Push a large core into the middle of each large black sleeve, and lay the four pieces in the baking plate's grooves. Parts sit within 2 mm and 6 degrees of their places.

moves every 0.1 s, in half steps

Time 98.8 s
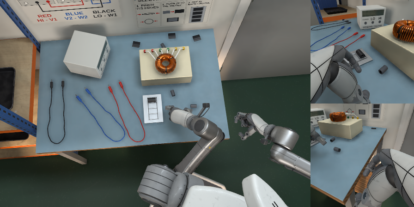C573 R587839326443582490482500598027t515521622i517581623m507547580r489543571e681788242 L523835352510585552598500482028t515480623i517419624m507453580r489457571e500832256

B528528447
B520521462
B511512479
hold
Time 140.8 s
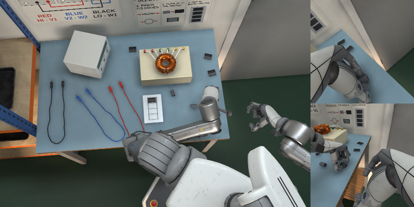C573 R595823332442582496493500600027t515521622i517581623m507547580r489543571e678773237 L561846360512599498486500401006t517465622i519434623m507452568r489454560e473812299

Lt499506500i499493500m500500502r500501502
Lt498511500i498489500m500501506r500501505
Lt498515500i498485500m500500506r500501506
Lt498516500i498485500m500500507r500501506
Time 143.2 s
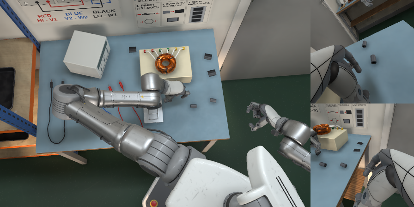C573 R595823332443582496493500600027t515521622i517581623m507547580r489543571e678773237 L517835359503600491404500471027t515480623i516419624m507453581r489457571e419742330

L422498505500538500500
L411498511500526500500
L403496517498514501500e501432508
Re499496503 L414496517498504501500e491462489
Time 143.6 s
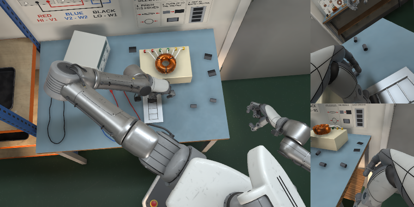C573 R595824332443582496493500600027t515521622i517581623m507547580r489543571e678773237 L500835361501600491400500493027t515480623i516419624m507453581r489457571e421721337

L434496513498498501500
L460498508498496501500
hold
L497498499
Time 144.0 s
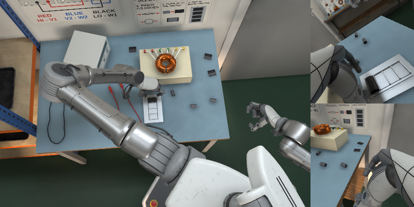C573 R595823332443582496493500600027t515521622i517581623m507547580r489543571e678773237 L488835363501599489400501493027t515480623i516419624m507453581r489457571e419718335

L500498500501500502500
hold
hold
hold
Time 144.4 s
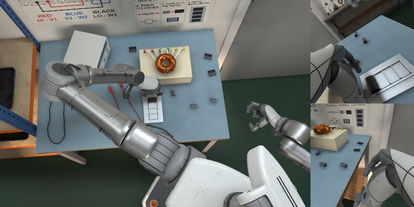C573 R595823332443582496493500600027t515521622i517581623m507547580r489543571e678773237 L488835364501599490400500493027t515480623i516419624m507453581r489457571e419718335

hold
L501496497
L502496495
hold
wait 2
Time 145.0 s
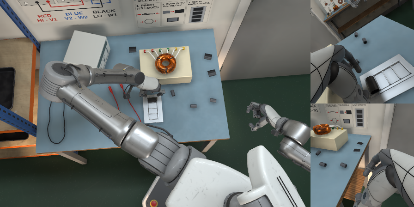C573 R595823332443582496493500600027t515521622i517581623m507547580r489543571e678773237 L489835363500599490400500493027t515480623i516419624m507453581r489457571e419717335

L499510492491500499500
L499522487480500498500
L501528487480498498500
L500530489484498498500
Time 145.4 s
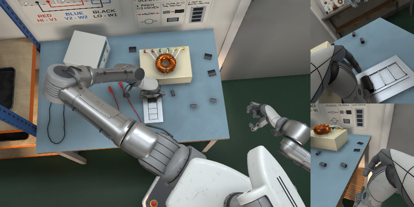C573 R595823332443582496493500600027t515521622i517581623m507547580r489543571e678773237 L488839361502598480400500492027t515480623i516419624m507453581r489457571e420724335

L501526493
L500520496
L499510498
hold
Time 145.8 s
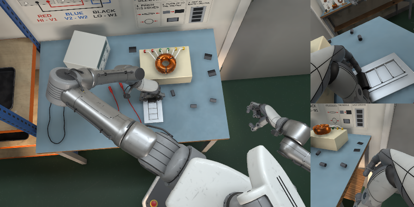C573 R595823332443582496493500600027t515521622i517581623m507547580r489543571e678773237 L489843361502597476400500492027t515479622i516419624m507453581r489457571e420729335

hold
Lt500501500
Lt500498500i500499500
Lt501495500
L501498497i500499500
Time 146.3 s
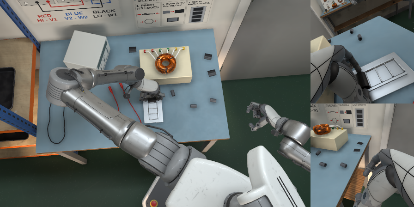C573 R595823332443582496493500600027t515521622i517581623m507547580r489543571e678773237 L488843361502597476400500492025t515477622i516417624m507453581r489457571e420729335

hold
Lt501496500
Lt500501500
Lt500498500i501504499m500500499r500500499
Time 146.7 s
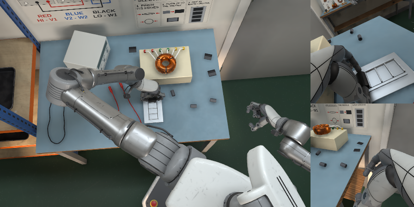C573 R595823332443582496493500600027t515521622i517581623m507547580r489543571e678773237 L488843361502597476400500492023t516474622i516417624m507453581r489457571e420729335

Lt500495499i501507498m500500496r500500497
Lt500500501i500501500m499500500r501500500
Lt500501500r500500501
Lt500498500i500502500m500500501r500500501
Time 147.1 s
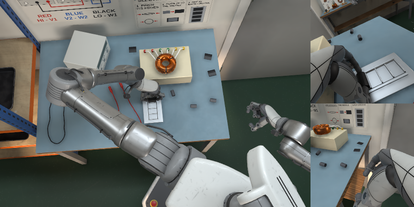C573 R595823332443582496493500600027t515521622i517581623m507547580r489543571e678773237 L488843361502597476400500492020t516473622i517421623m506453580r489457571e420729335

Lt501494499i501506499m500500497r500499497
Lt500492498i501508498r500500497
Lt500493498i501507498m500500496r500500497
Lt500494499i500506499m500500497r500500497
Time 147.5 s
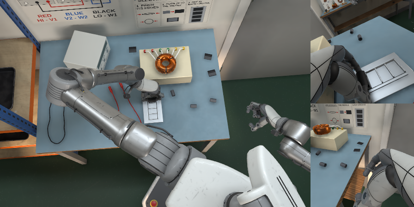C573 R595823332443582496493500600027t515521622i517581623m507547580r489543571e678773237 L488843361502597476400500492010t517467621i518427622m506453576r489456568e420729335

L499500498t500498500i500502500m500500497r500500497
Li500501501m500500497r500500497
Lt500499500i500500501m500500497r500499498
L501498497t500500501m500499499
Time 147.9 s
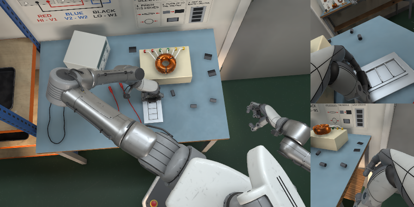C573 R595823332443582496493500600027t515521622i517581623m507547580r489543571e678773237 L488843361502597476400500492010t517467621i518427623m506453572r489456564e420729335

Lm500500501r500500501
Lm500500503r500500503
Lm500500503
Li500499500m500500503r500500503
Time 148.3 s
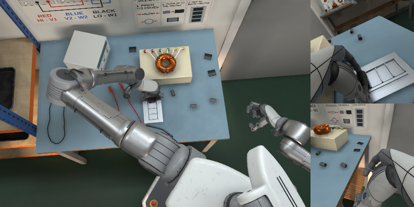C573 R595823332443582496493500600027t515521622i517581623m507547580r489543571e678773237 L488843361502597476400500492011t517467622i518427623m506453575r489455567e420729335

Lm500500503
Lr500501502
Lm500500502
Lr500500501
Lr500500501
hold
Lm500500501
Lr500500501
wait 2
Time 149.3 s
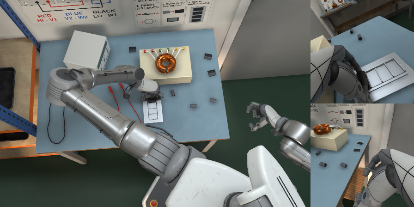C573 R595823332443582496493500600027t515521622i517581623m507547580r489543571e678773237 L488843361502597476400500492011t517467622i518427623m506453579r489456570e420729335

hold
hold
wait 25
L498498496
L495498498
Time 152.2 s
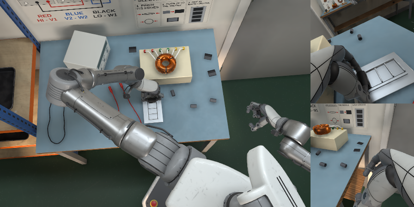C573 R595823332443582496493500600027t515521622i517581623m507547580r489543571e678773237 L488843361502597476400500492011t517467622i518426623m506453579r489456570e420729335

hold
L496498500
hold
Lt500501500
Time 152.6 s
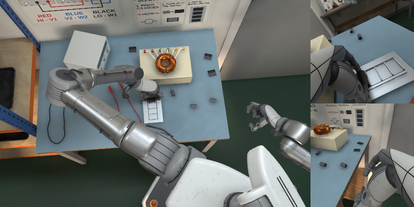C573 R595823332443582496493500600027t515521622i517581623m507547580r489543571e678773237 L487843361502597476400500492010t517466622i518426623m506453579r489456570e420729335

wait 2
Lt500502500
Lt499507500i499497500m500500501
L501496497t498512500i499494500r500500501
L501494497t498512500i499494500
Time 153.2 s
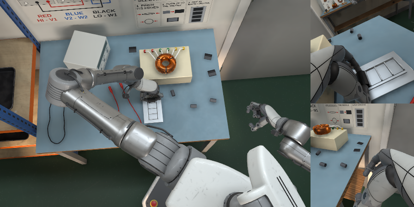C573 R595823332443582496493500600027t515521622i517581623m507547580r489543571e678773237 L487843361502597476400500492018t516472622i517423623m506453580r489456571e420729335

L501492497t498510500i499496500
L499488498t499504500i500498500
L502474499504500500500
L503460503512500502500
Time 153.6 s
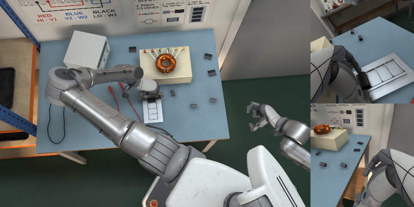C573 R595823332443582496493500600027t515521622i517581623m507547580r489543571e678773237 L487841361502597477400500492028t515481622i517419623m506453580r489456571e419726335

L505460507519500503500t500499500
L506470508520500502500
L504482505515500500500
L503492501
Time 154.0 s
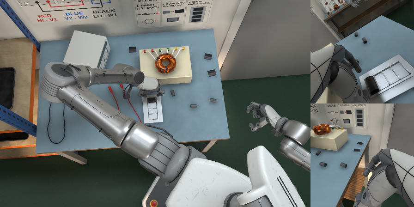C573 R595823332442582496493500600027t515521622i517581623m507547580r489543571e678773237 L488835363501599489400500492027t515480622i517419623m506453580r489456571e419717335

hold
hold
hold
Le495512493
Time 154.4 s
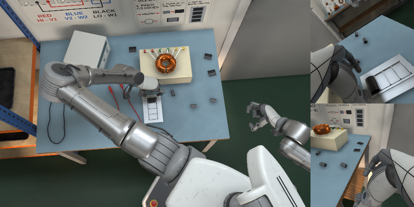C573 R595823332443582496493500600027t515521622i517581623m507547580r489543571e678773237 L488835364501599490400500492027t515480622i517419623m506453580r489456571e419717335

Le486526482
Le480538469
Le479542465
Le477546460
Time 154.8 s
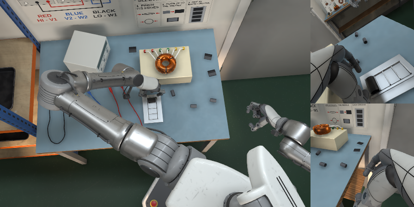C573 R595824332443582496493500600027t515521622i517581623m507547580r489543571e678773237 L488835363501599490400500492027t515480622i517419623m506453580r489456571e415723329

Le480556458
Le478566448
Le483578444
Le488586440
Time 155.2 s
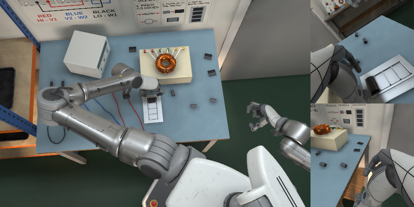C573 R595823332442582496493500600027t515521622i517581623m507547580r489543571e678773237 L488834363501599490400500492027t515480622i517419623m506453580r489456571e411736319

Le496594439
Le506602437
Le510582452
hold
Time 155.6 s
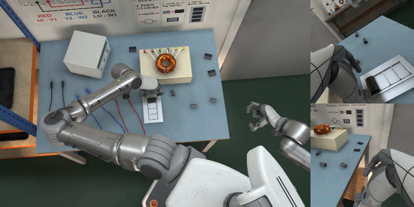C573 R595823332443582496493500600027t515521622i517581623m507547580r489543571e678773237 L488834363501599490400500492027t515480622i517419623m506453580r489456571e411754306

hold
hold
hold
L493482494500486500500i500501500
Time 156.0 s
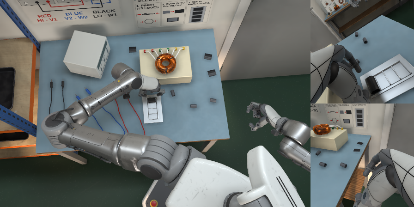C573 R595824332443582496493500600027t515521622i517581623m507547580r489543571e678773237 L488835364501599490400500492027t515480622i517419623m506453580r489456571e411755305

L482466493500468500500t500496500i500504500
L463452505497454499500t500498500i500503499e476474447
L447444524497446497500t500491499i501509498m500500498r500500498e478474448
L435444551495448498500t500499500i500502500m500500501r500501500e485476469
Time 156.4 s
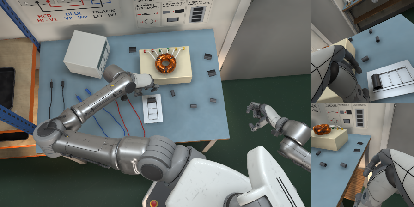C573 R595823332442582496493500600027t515521622i517581623m507547580r489543571e678773237 L483827364504599489405500468023t515477622i517422623m506453580r489456571e407750296

L428452576495454498500t500497500i500503500m500500501e494482496
L432470596497452497500t500502501i500497502r500500501e502496514
L443486602497446499500i500498501
L455500599499442498500
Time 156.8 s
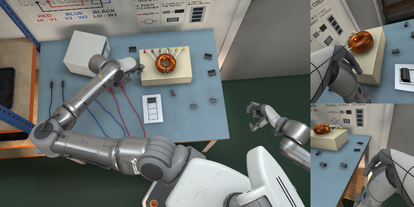C573 R595824332443582496493500600027t515521622i517581623m507547580r489543571e678773237 L468820384511599488426500433020t515475622i517424624m506453580r489457571e406748297

L466510595500440500500
L475518589502440499500
L481524588502440499500
L485530589502440499500
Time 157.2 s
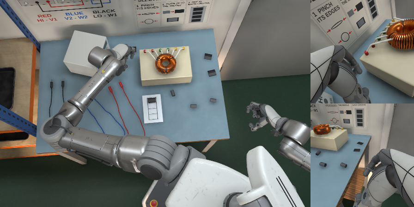C573 R595823332443582496493500600027t515521622i517581623m507547580r489543571e678773237 L462823403517598492460500408021t515475622i517423624m506453580r489457571e412758303

L489534592501440497500
L493536592500446496500
L498536588502456495500
L504534572502470495500
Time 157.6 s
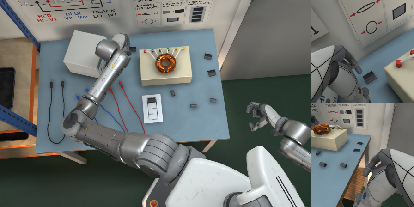C573 R595823332443582496493500600027t515521622i517581623m507547580r489543571e678773237 L460830420522598497494499400021t515475622i517423624m506453580r489457571e424774313

L508528551501484493500
L506514526
hold
hold
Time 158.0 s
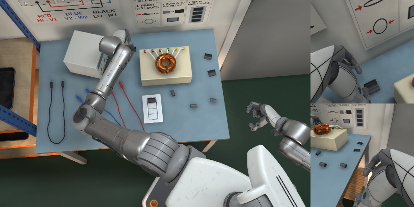C573 R595824332443582496493500600027t515521622i517581623m507547580r489543571e678773237 L461835430526597500504499400021t515475622i517423624m506453580r489457571e430778318

L501496497
hold
L502498499
L502498499
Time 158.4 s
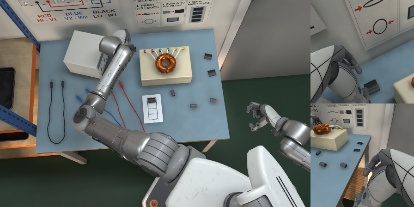C573 R595823332443582496493500600027t515521622i517581623m507547580r489543571e678773237 L461835430526597500504499400021t515475622i517423624m506453580r489457571e430778318

L502498499502500499500
hold
hold
hold
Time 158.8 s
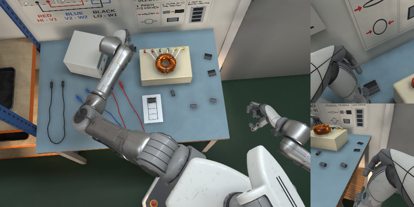C573 R595823332443582496493500600027t515521622i517581623m507547580r489543571e678773237 L462835430526597501504500400021t515475622i517423624m506453580r489457571e430778318

L503508497501498487500
L507522497503496475500
L508536494501496471500
L508540494503498475500
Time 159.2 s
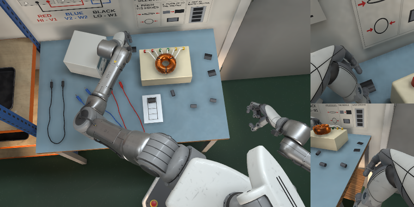C573 R595823332443582496493500600027t515521622i517581623m507547580r489543571e678773237 L463839430539592502506500400021t515475622i517423624m506453580r489457571e432780317

L505536496502498484500
L503526497
L501512497
L501504497
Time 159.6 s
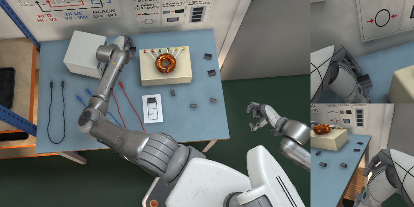C573 R595823332443582496493500600027t515521622i517581623m507547580r489543571e678773237 L464845430546589503507500400021t515475622i517423624m506453580r489457571e434783317

hold
hold
L501496497t500498500i500502500
Lt501495500i500505500
L499494498t502492500i501509500
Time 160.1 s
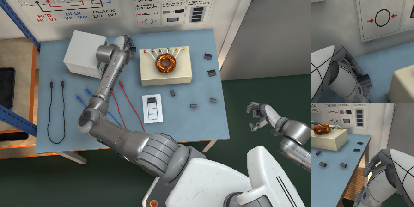C573 R595824332443582496493500600027t515521622i517581623m507547580r489543571e678773237 L464845430545589503507500400018t516473622i517425624m506453580r489457571e434783317

Lt501495500i501505500
L501492497t501496500i501505500
L501492497t500499500i500502499
Lt500496499i500505498m500500498r500500498
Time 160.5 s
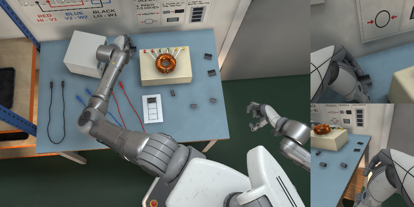C573 R595823332443582496493500600027t515521622i517581623m507547580r489543571e678773237 L464844430545589503507500400010t517468622i518430624m506453580r489457571e433783317

L501494497t501494498i501507497m500500496r500500497
L501494497t500493498r500500497
L501490497t500493498i501506498m500500497r500500497
L501470493t500494499i500505499m500500497r500500497
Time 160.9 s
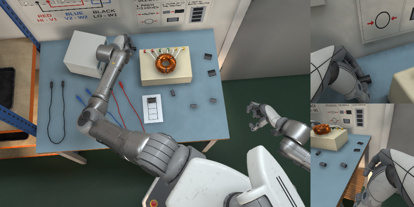C573 R595823332443582496493500600027t515521622i517581623m507547580r489543571e678773237 L464844430545589503507500400003t517464621i519436622m507453576r489456568e433782317

L501448482t500495499m500500497r500500497
L499438457t500495499i501504499m500500497r500500497
L500438433t500497500i501503500m500500497r500499497
L503438419t499498500i500502500m500500497r500499497
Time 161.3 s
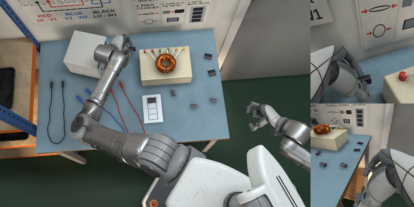C573 R595823332442582496493500600027t515521622i517581623m507547580r489543571e678773237 L464833422545589504507500400001t518462621i519437622m507453572r489456564e426779308

L510440415t499500500i499501500m500499498
L522442419t499500500i499500500m500499500r500499500
L535444424m500500502r500500503
L548448430m500500504r500500504
